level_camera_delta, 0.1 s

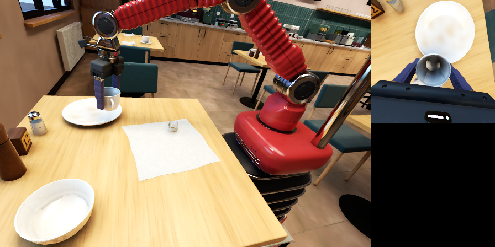R -254 352 636, -10 99 2, 24 0 97, 85. Camera 462, 8 54 84, 99 -15 0

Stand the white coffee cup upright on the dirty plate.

R452506530500495501491
